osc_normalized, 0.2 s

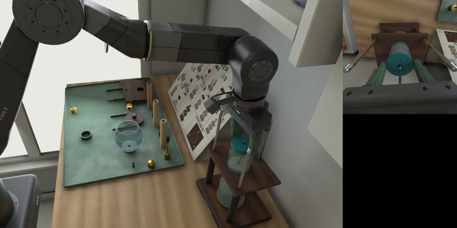R 715 -48 250, 13 2 -99, -18 98 0, 61. Base. Camera 416 -498 734, 19 76 -62, 97 -22 3

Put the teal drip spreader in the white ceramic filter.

[0.003, 0.004, -0.015, -0.001, -0.001, -0.090, 0.07, 0.000, 0.000, 0.000]
